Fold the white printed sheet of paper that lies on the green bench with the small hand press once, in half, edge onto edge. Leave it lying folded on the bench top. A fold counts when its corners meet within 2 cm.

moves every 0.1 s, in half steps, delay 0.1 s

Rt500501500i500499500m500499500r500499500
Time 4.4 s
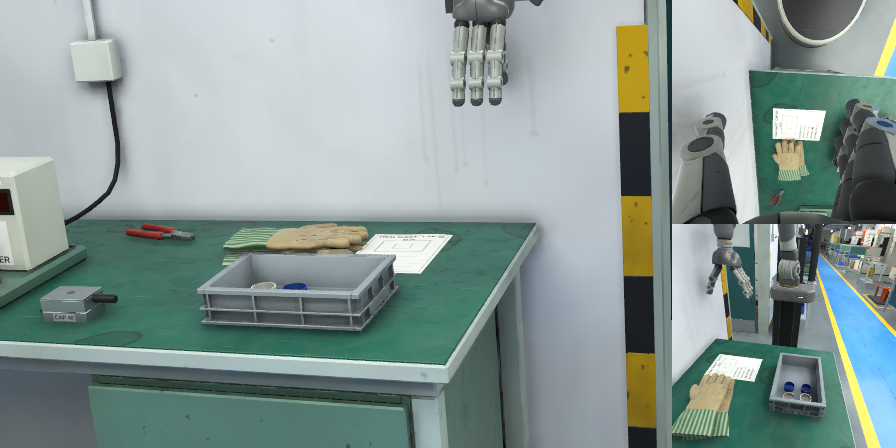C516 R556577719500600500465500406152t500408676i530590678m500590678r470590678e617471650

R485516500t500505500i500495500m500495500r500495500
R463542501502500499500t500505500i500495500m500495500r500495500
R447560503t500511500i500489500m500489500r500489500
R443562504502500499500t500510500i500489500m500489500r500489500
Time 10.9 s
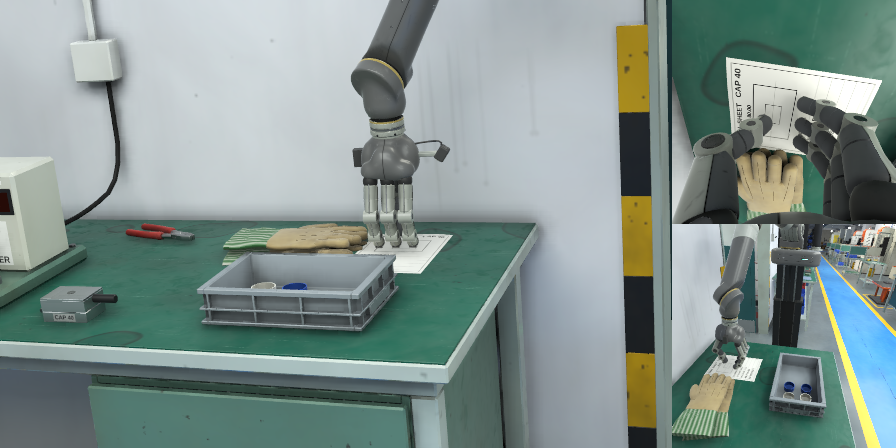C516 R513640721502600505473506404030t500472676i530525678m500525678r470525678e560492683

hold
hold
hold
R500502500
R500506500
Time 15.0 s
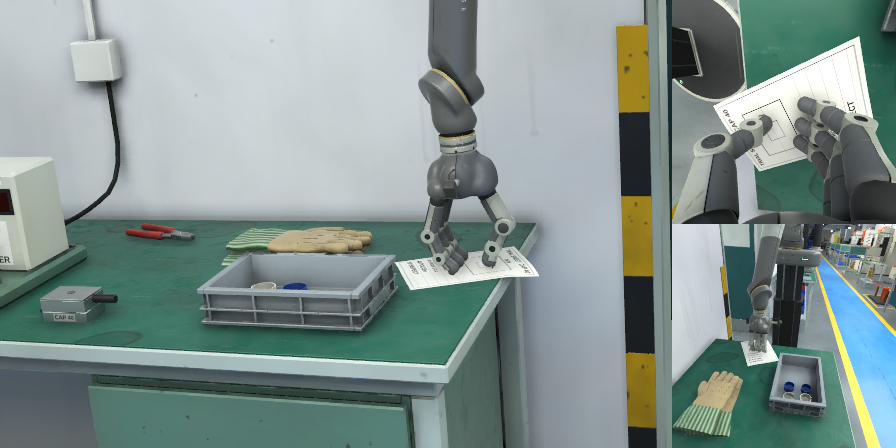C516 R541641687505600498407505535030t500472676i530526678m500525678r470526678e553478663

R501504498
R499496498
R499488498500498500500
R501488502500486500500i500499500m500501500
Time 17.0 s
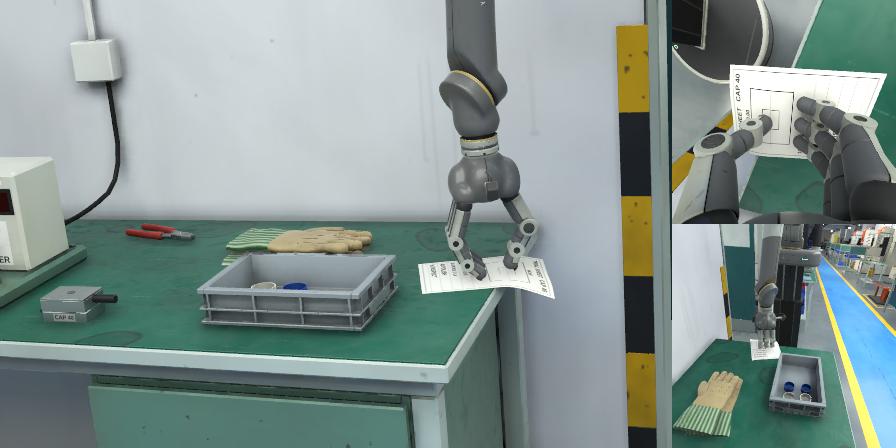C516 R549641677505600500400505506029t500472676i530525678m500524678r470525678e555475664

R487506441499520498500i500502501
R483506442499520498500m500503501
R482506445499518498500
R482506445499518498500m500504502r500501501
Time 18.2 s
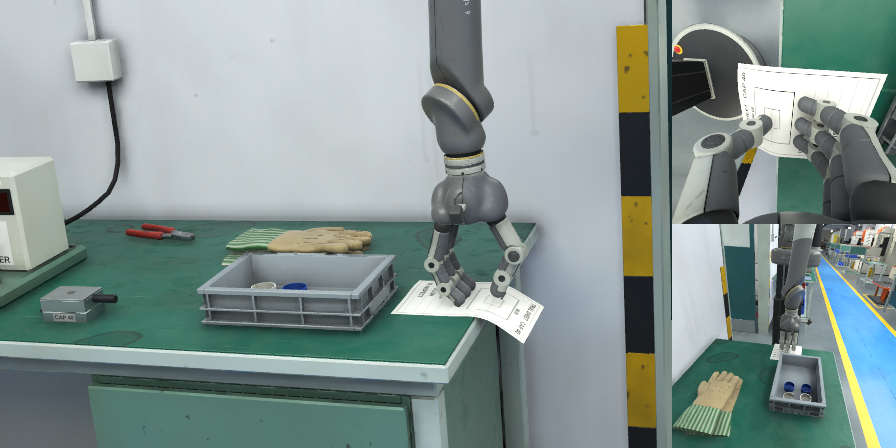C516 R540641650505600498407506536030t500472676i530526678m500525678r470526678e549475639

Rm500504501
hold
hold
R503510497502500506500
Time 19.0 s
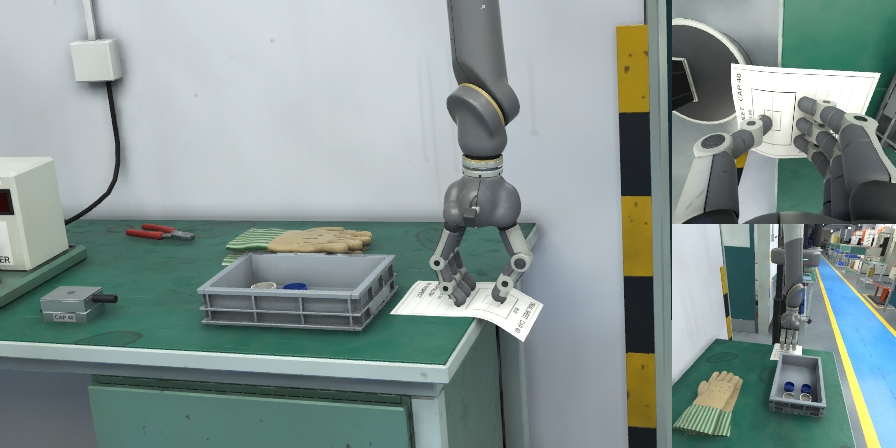C516 R541642649488599505407487535032t500472676i530526678m500527678r470526678e553476661

R507518496513500532500r500499500
R507518496513500532500
R505518496511500532500m500501501
R505518496512500534500i500500501
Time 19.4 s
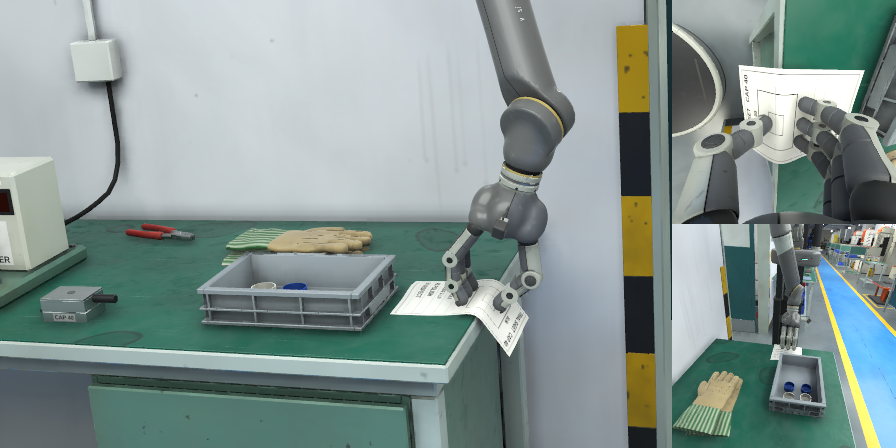C516 R542644649463592514414460532032t500472676i530527678m500527678r470526678e556489675

R504518499512500534500i500499500m500501501
R502516499512500534500m500501501e505600526
R502516499512500534500m500501501
R502516499511500532500t500503500i500496500m500497501
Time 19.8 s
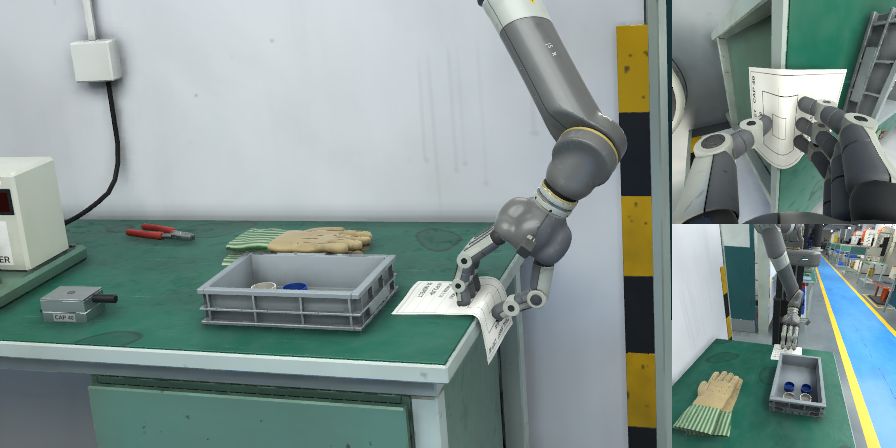C516 R542647649441577522427437527032t500472676i530526678m500527679r470526678e557510680

R501510498508500521500t500504499i500498499m500497499r500497499
R504504499t500506498i500496499m500495498r500496499
R502500499501500502500t500507498i500495499m500494498r500495499
R502500499
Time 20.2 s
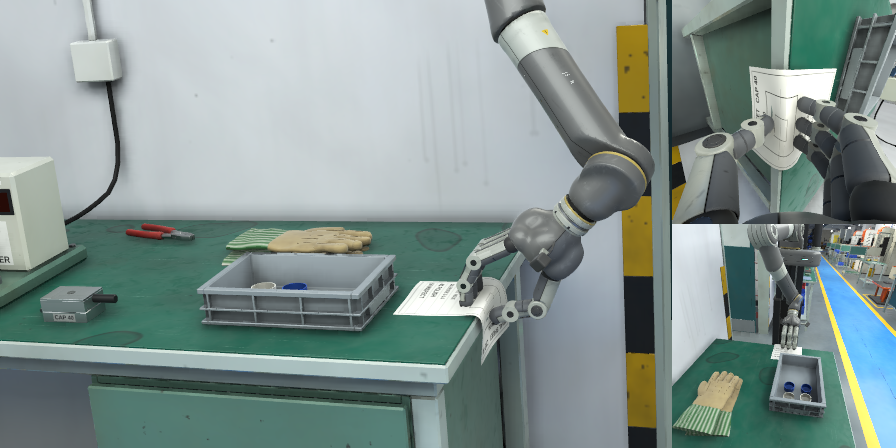C516 R543647648434571525434429525026t500475675i530524678m500525678r470524678e558519682

R502500499t500506498i500496499m500496499r500496499
R502498499t500506498i500496499m500496499r500496499
R502498499t500506498i500496499m500496499r500496499
R502498499t500506498i500496499m500496499r500496499
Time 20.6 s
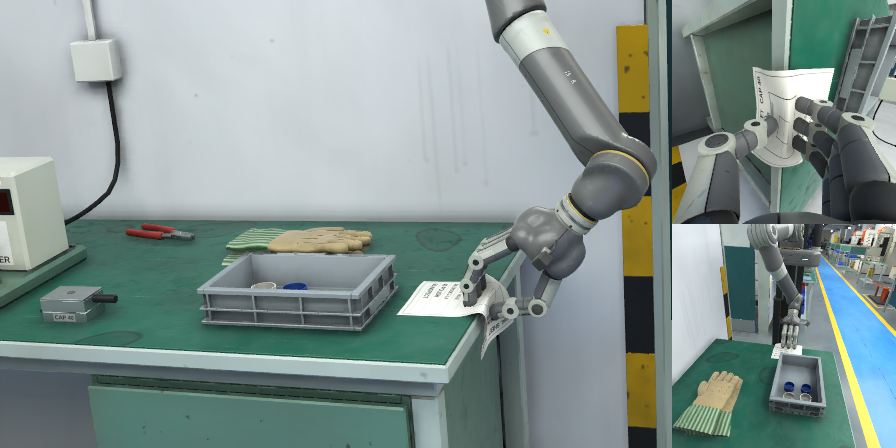C516 R543647648434571525434429525017t500480674i530521677m500521677r470521677e558519682

R502498501r500496499
R502498499t500504499m500497499
R504498499t500504500i500498500r500497500
R506496498i500498500m500498500r500497500
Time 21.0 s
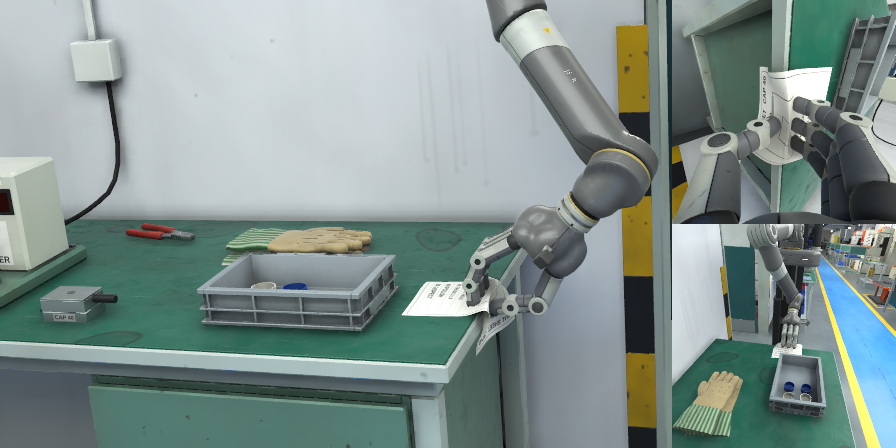C516 R544646648434571525434429525011t500484672i530518676m500518676r470518676e558519682

R508494498i500498500m500498500
R508492498t500503500i500497500m500497500r500497500
R509488495r500497500
R511486495t500503499i500497500m500498500r500497500
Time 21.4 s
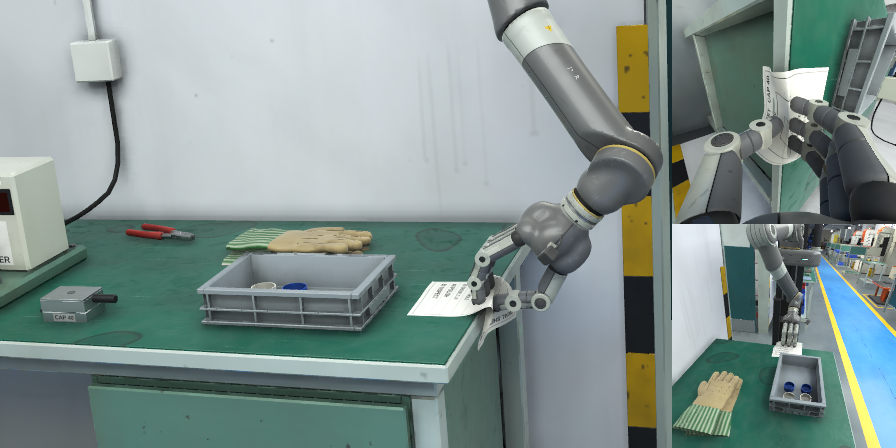C516 R546644647434571525434429525004t500487673i530515676m500515676r470515676e559518683

R515482496t500503499i500497500m500497500r500497500
R517478495t500503499r500497500
R517478493i500498500
R517482493t500503500i500498500m500498500r500498500
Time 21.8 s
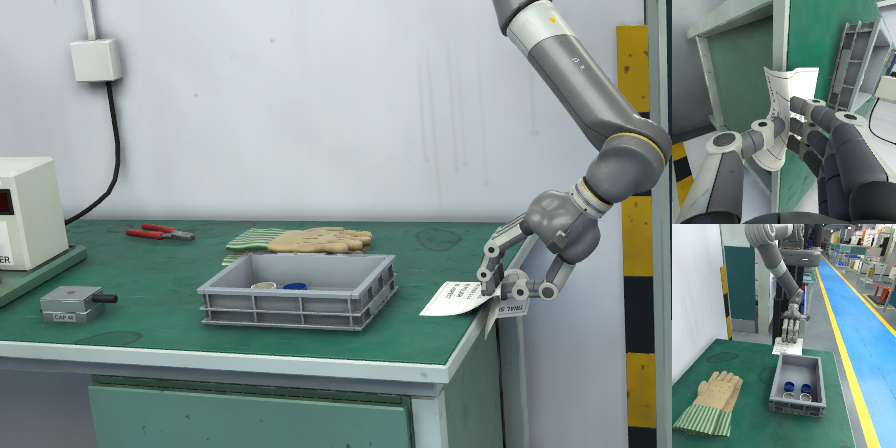C516 R549639646434571525434429525000t500489672i530512676m500513676r470512677e560517685

R511490495
R504496499i500498500m500497500r500498500
Rt500503499
Rt500504499i500498500m500496499r500498500
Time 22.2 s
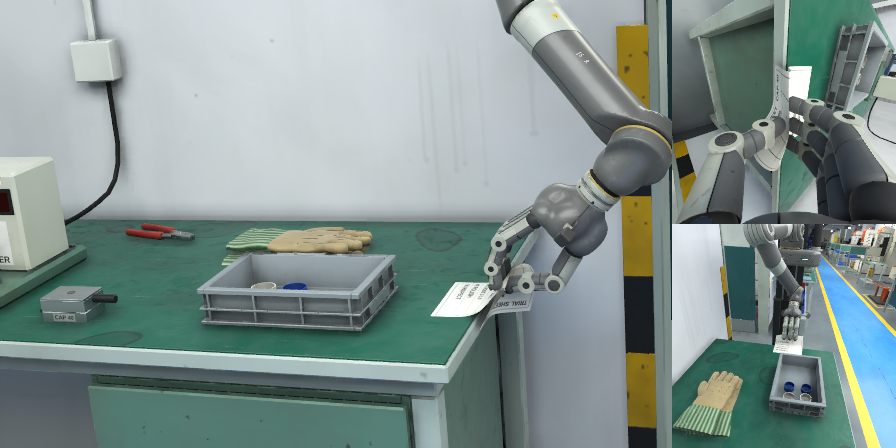C516 R551638645434571525434429525000t500490673i530511676m500513677r470510677e560517685

hold
Ri500498500m500495499r500498500
Rt500505498
R498502501t500504498
R494508502t500501500i500501500m500497499r500501500
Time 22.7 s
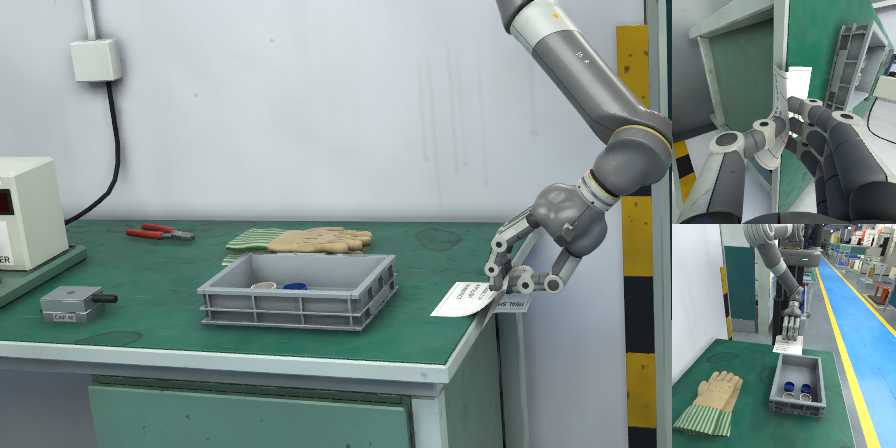C516 R551638645434571525434429525000t500490673i530509677m500513678r470508677e560517685

R488514503t500494502i500505501m500502500r500507501
R489516505t500491502i500507501m500504500r500509501
R491514505t500489502i500508501m500506500r500509501
R488514503i500506501r500506501
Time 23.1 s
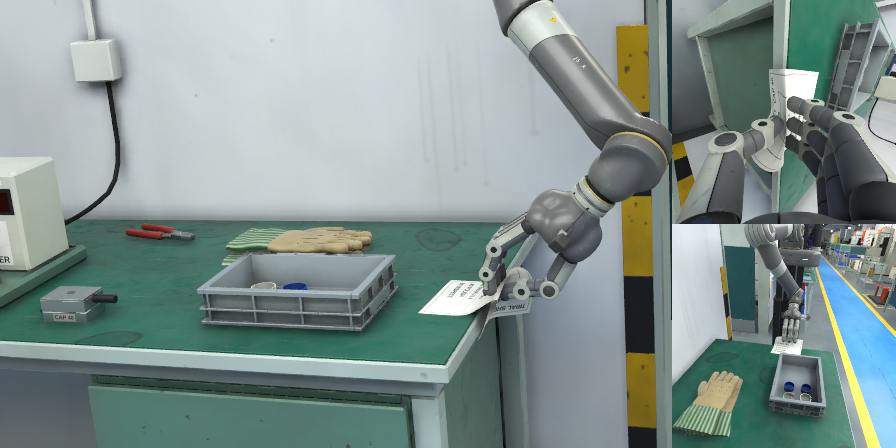C516 R549641646434571525434429525007t500485675i530514678m500515678r470514677e560518684

R487514504t500494500i500506500m500505500r500505500
R487514506t500495500m500504500r500505500
R487514506t500495500i500505500m500505500r500506500
R487512506t500495500i500504500m500504500
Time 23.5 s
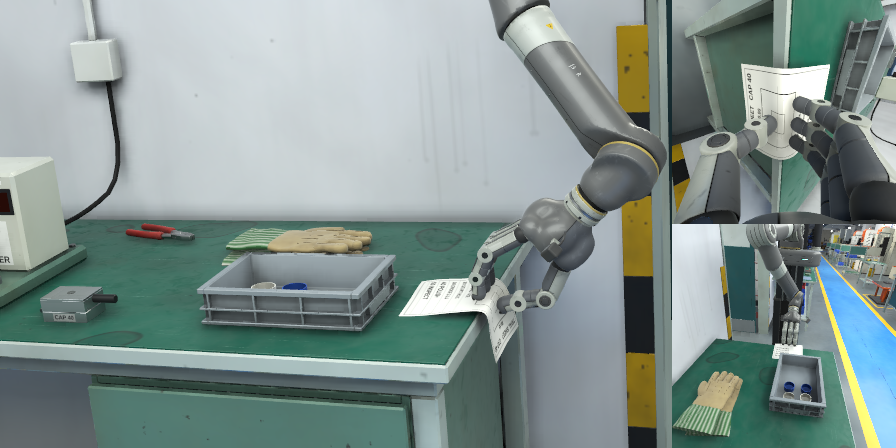C516 R546644647434571525434429525020t500477676i530521678m500521678r470521678e559519683

R487512504t500496500i500504500m500504500r500504500
R488512503
R489508505499500496500
R491502505493502483500
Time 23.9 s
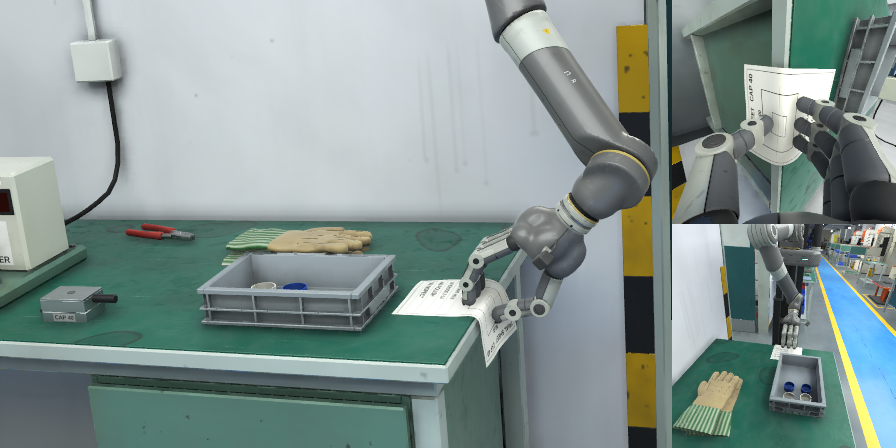C516 R543647648434571525434429525029t500473676i530525678m500525678r470525678e558518681

R495496504489502470500
R494494502487500464500
R494494502485500465500m500500501
R495494504485500463500i500500501
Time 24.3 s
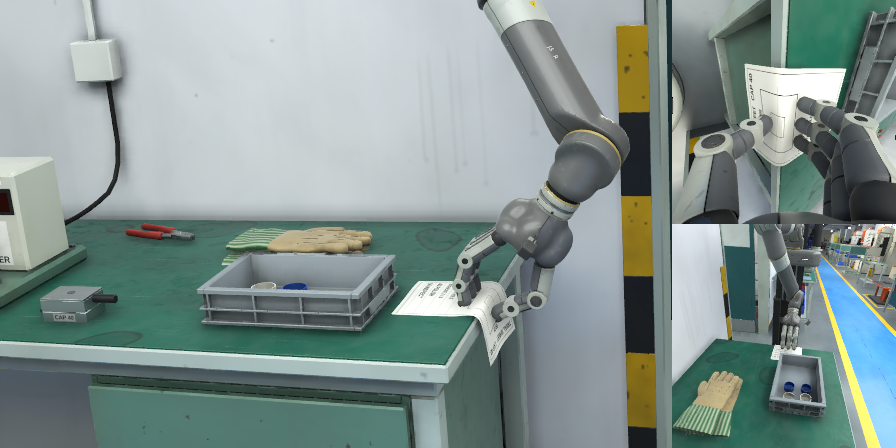C516 R542646649450584519421446530030t500472676i530526678m500526677r470526678e555498677

R495496504487500462500
R495496504487500462500
R493494504485500463500
R488486508487500464500m500499501e491436432
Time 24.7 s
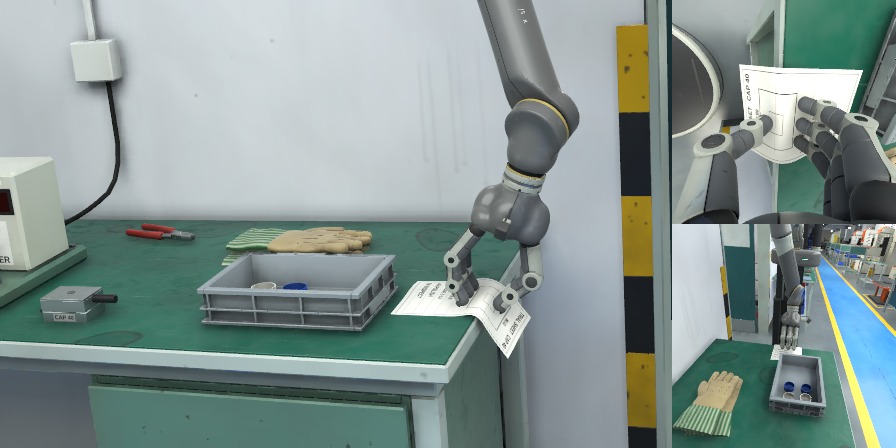C516 R542644649473596510410471534031t500472676i530526678m500526678r470526678e555481668

R480476510488502466500i500499500e486440408
R473470506488502472500
R468468505491500476500
R471476508492500479500m500500499
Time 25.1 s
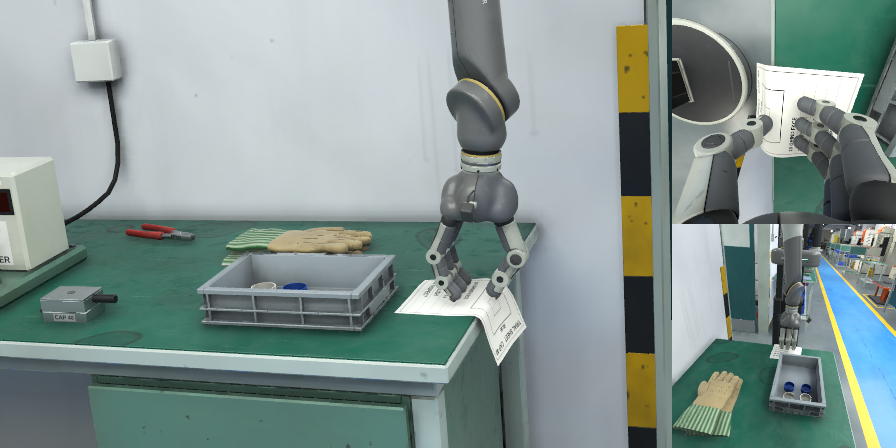C516 R538639651495600501407495536030t500472676i530526678m500525679r470526678e551471646

R474484505495500483500
R487494506
hold
R502500501500500500500
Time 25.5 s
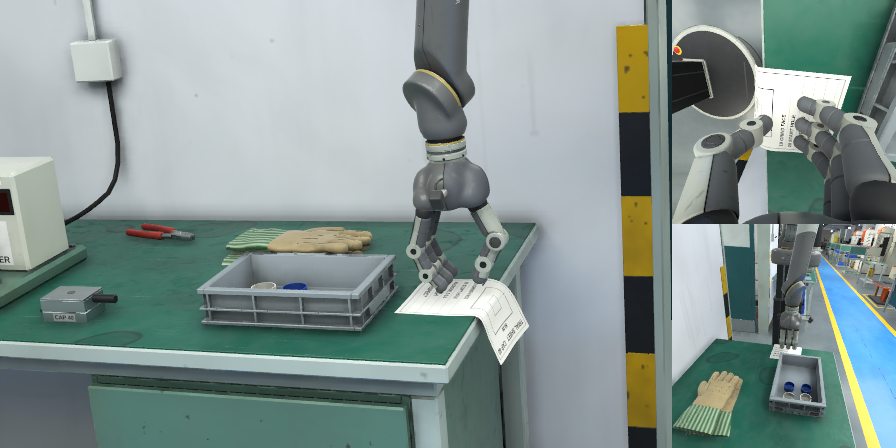C516 R533636652505600498407506536030t500472676i530525678m500525678r470526678e549471634

hold
hold
hold
R502502499
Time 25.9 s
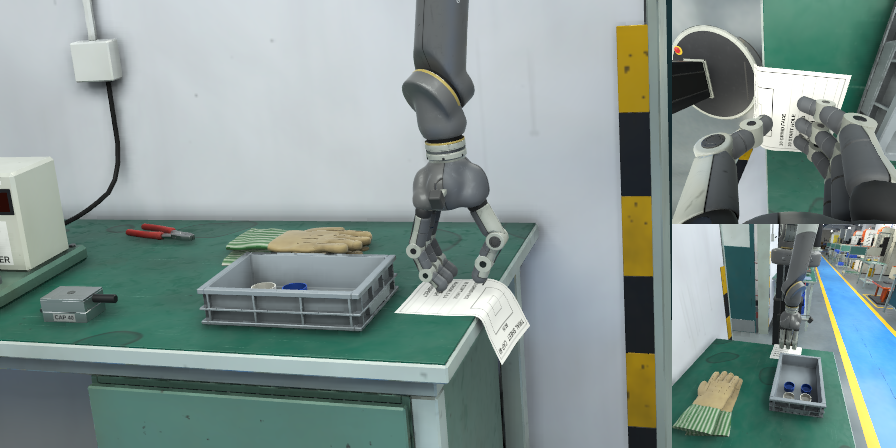C516 R534636652505600498407506536030t500472676i530525678m500525678r470526678e549471634

R507512502500504500500
R512522505500506500500
R509528504500504500500
R504528501
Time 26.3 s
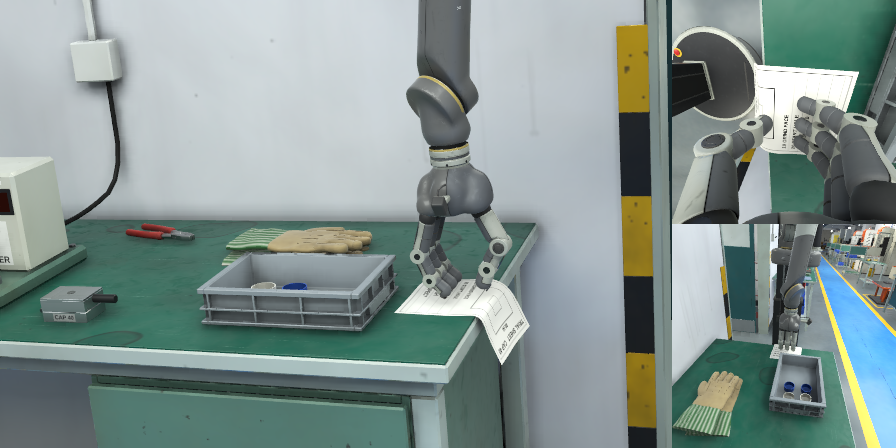C516 R535640652506600498408506538030t500472676i530525678m500525678r470526678e548475637

R508516493500498500500
R518506489500496500500
R523506487500496500500i500501500m500501501
R523506487499496498500
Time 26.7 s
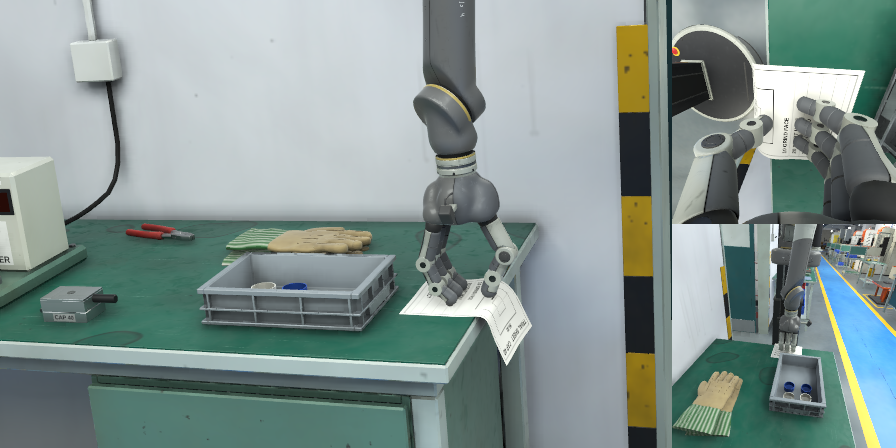C516 R538641651504600498407505536029t500472676i530525678m500525677r470526678e549475640

R516504489i500501501r500500501
hold
Rm500501501
Rm500501501
hold
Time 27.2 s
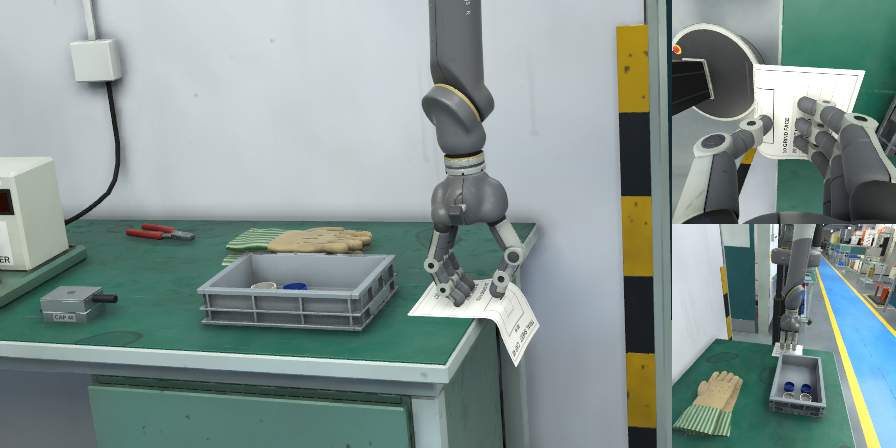C516 R540641650505600498407505535030t500472676i530526678m500525678r470526678e549475640

R506510498502500506500
R508514500507500517500m500502501
R511516501509500522500
R511516501510500526500e527532619
